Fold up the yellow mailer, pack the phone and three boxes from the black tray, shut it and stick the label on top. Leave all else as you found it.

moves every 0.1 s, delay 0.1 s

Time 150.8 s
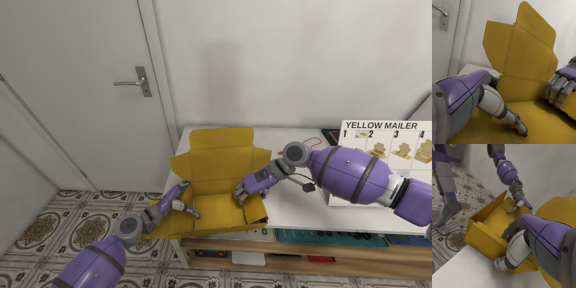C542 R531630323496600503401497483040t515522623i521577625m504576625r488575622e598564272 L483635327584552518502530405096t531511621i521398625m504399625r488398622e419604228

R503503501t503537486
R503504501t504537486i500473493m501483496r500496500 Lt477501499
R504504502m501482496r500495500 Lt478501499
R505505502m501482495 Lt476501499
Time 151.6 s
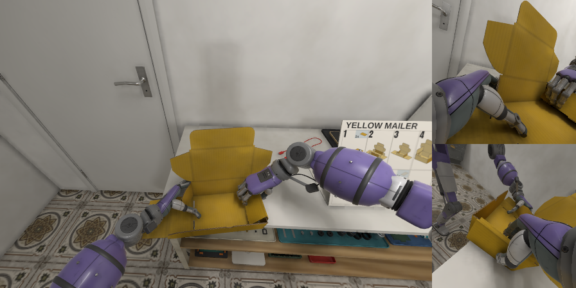C542 R533630324494600503402495483035t516527623i522577625m504577625r487572621e598564272 L483635327584552517502529404096t530511622i521398625m504399625r488398622e419604228

R506508502 Lt475500499
Lt473500498
hold
Lt472500498
hold
Lt471500498
hold
Lt470499497
Rt502533486m501480493 L498505502
R505506501 L495499502t469499497
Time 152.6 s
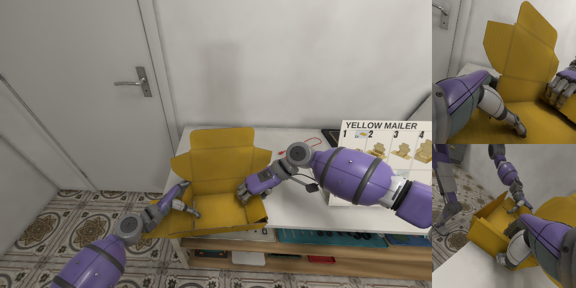C542 R532630324494600503402495483035t516527623i522577625m504577625r487572621e598564272 L483635327584551517502529404096t529511622i521398625m504399625r488398622e419603229

R503505501e501496502 L491493502t471499497
R501503501 L487489501t473499497
R500502501 L483488499t476499496
L475488496t483500497
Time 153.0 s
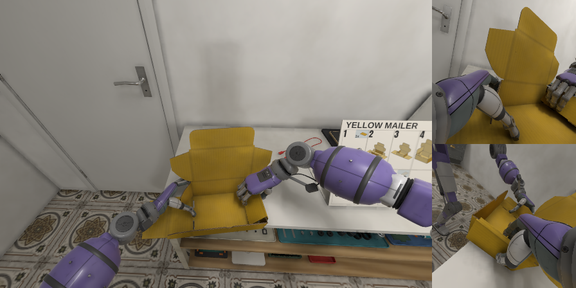C542 R532630323495600503402495483035t516526623i522576625m505576625r487571621e598563272 L479631327583553518501530405096t508509621i521398625m504399625r488398622e413600227

L469489492
R501502500t502536485m500482494 L464489490t500501500
L464490490t515501504e486488485
L477495494t518500505
